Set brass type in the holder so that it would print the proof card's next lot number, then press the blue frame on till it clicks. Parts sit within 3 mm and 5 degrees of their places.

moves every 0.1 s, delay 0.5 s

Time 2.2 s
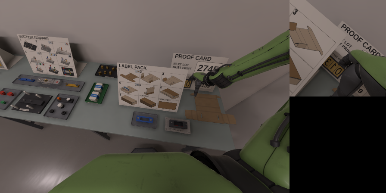C558 R578629349500600500498500600096t515488623i521606624m504606625r487607622e597515298 E499558

hold
Rm500498500
Ri498500500m500481499r500489501
Ri496500500m500456485r500458494
Ri495500500m502446462r502437467
Rm502461457r503452448
Ri498500500m502484471r502481459
Rr501497481
Rm500499494r500499493
Rt500501500i500499500m500500495r500500495
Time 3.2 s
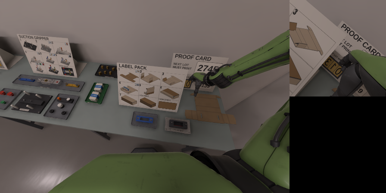C558 R578629349500600500498500600085t515488623i518605624m504570616r487574619e598515298 E499558

R505498500502501500500t500509501i500491501
R513495501505502499500t500514501i500488501
R523491501508504498500t500515501i500485501
R531488500511507497500t500513500i500486500
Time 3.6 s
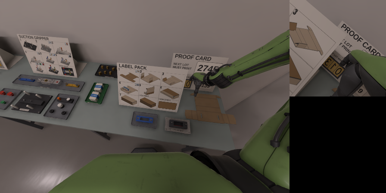C558 R578629349500600500498500600072t515488623i515605624m506543579r490540571e598515298 E499558

R537487499513509496500t500513500i500487500
R538486499513509495500t500513500i500488500
R537485498512510495500t500512500i500488500
R537485497512511494500t500510500i500495500
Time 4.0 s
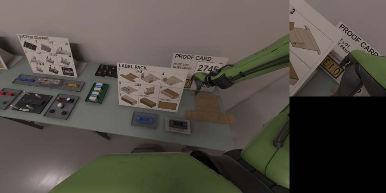C558 R580628349501600503499497600058t515497624i515596625m506543574r490540566e601516295 E499558

R536486496511512494500t500502500i500495500
R535486496510512494500t500502500
R535486495509513493500t500503499i500495499
R534486495508514493500t501514497i501487497m500500498r500500498
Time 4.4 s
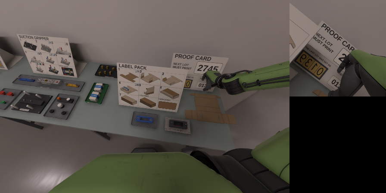C558 R597621350508597523511477597030t515516624i515577625m506543574r490540566e619525275 E499558

R532487495507514494500t500503500i500497500m500501500r500500499
R532486495507515494500t501508499i501492499m500500498r500500498e506542471
R532486496506516495500t499494501i499507501m500500502r500500501e501562470
R530486499505516496500i499507501
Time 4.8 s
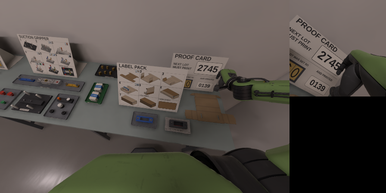C558 R611616349519592534523462590021t515521624i516571625m506543574r490540566e627534262 E499558

R528484503503516497500
R525481507502515498500
R520481508502513499500
R515483506501509500500
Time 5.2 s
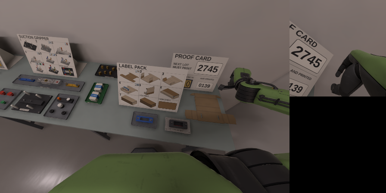C558 R626610347535585538537450578010t516529623i516563624m506544573r490540565e631549250 E499558

R509488503501505500500
hold
R502498499500501499500
hold
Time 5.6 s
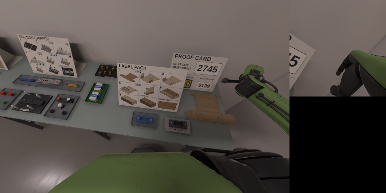C558 R638605348547582532551445565018t515524624i515570625m506543575r490540566e626576245 E499558

R500499500
hold
hold
hold
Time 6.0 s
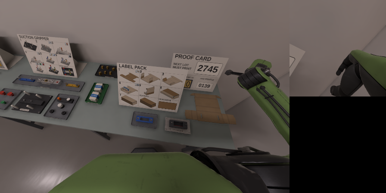C558 R642601350550582529557444560018t515524624i515570625m506543575r490540566e624582249 E499558

B500500504
B500500510
B500500517
B500500524
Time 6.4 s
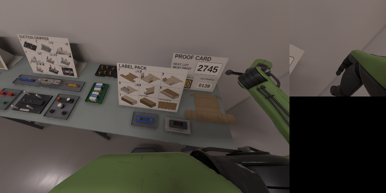C558 R643600349550582529557444560018t515524624i515570625m506543575r490540566e624582249 E499558

R498500501500500500500 B500500531
B500500537
B500500542
B500500548
B500500554
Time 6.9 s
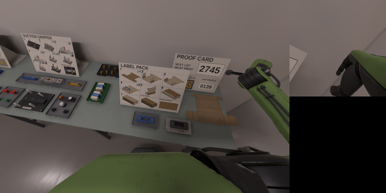C558 R642600349550582529557444560018t515524624i515570625m506543575r490540566e624582250 E499558

R499500501 B500500559
B500500564
B500500568
B500500572
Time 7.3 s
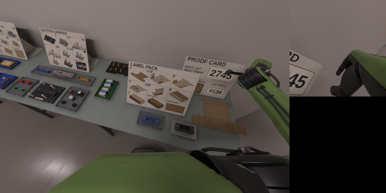C558 R642600350550582529557444560018t515524624i515570625m506543575r490540566e623582251 E499558

B500500576
R499499501 B500500579
B500500582
B500500583
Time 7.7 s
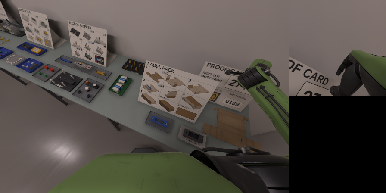C558 R642600350550582529557444560018t515524624i515570625m506543575r490540566e623583252 E499558

R499500500 B500500585
B500500586
B500500587
B500500587
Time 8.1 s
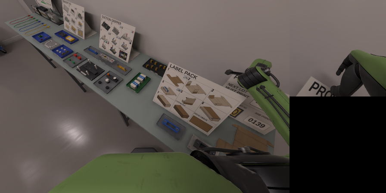C558 R642600350550582529557444560018t515524624i515570625m506543575r490540566e623583249 E499558

B500500586
B500500585
B500500584
B500500581
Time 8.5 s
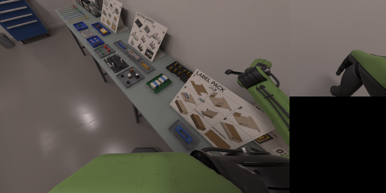C558 R642600350550582529557444560018t515524624i515570625m506543575r490540566e622583253 E499558

B500500579
B500500576
B500500572
B500500567
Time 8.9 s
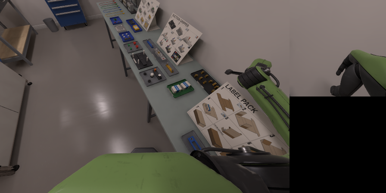C558 R642600350550582529557444560018t515524624i515570625m506543575r490540566e623583249 E499558

R500500499 B500500563
B500500558
B500500553
B500500547
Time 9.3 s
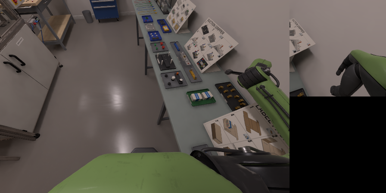C558 R642600350550582529557444560018t515524624i515570625m506543575r490540566e623583249 E499558

B500500541
B500500535
R500500499 B500500529
B500500523
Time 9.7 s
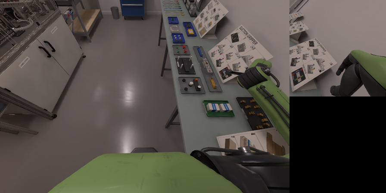C558 R642600350550582529557444560018t515524624i515570625m506543575r490540566e624583249 E499558

B500500516
R501500499 B500500509
B502500501
B508500490
